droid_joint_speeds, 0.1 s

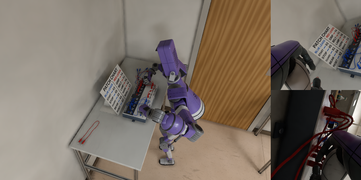R joints 160 136 -144 114 125 -62 -159, 345 -324 70, 88 26 -40, -28 96 0, 1, tips 16 34 105, 18 58 107, 7 43 69, -10 40 62. L joints 100 111 -38 105 146 -86 -40, 291 380 419, 16 -21 -96, -58 77 -26, 10, tips 17 -29 106, 18 -65 107, 6 -43 74, -10 -40 66. Torso joints 440. Base. Camera 273 1208 1466, 6 -71 -70, -100 -8 -1

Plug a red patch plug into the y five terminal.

[-0.51, -0.22, 0.39, 0.24, 0.38, 0.17, -0.01, 0.87, 0.009, -0.019, -0.002, -0.001, 0.000, -0.010, 0.000, 0.000, 0.000, 0.000, 0.000, 0.000, -0.01, -0.01, -0.01, 0.00, -0.01, 0.01, 0.00, 0.89, 0.000, 0.000, 0.000, 0.000, 0.000, 0.000, 0.000, 0.000, 0.000, 0.000, 0.000, 0.000, 0.003, 0.000, 0.000, 0.00]
